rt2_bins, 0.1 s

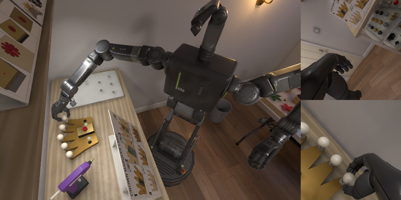R 434 -634 64, 0 0 -100, 92 -38 0, 30, tips 15 24 125, 24 69 125, 7 69 126, -10 40 66, -21 39 60. L 113 434 162, 36 27 -89, -77 63 -11, 60, tips 15 -9 124, 21 -84 125, 4 -84 125, -12 -85 122, -27 -84 111. Base. Camera 632 90 896, -58 -31 -75, -53 85 5

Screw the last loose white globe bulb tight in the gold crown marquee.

0 128 128 128 128 128 126 214 128 126 128 128 127 128 128 130 127 128 128 128 128 128 128 128 128 128 128 128 128 96 128 128 128 128 128 128 128 128 128 128 128 128 128 128 128 128 128 128
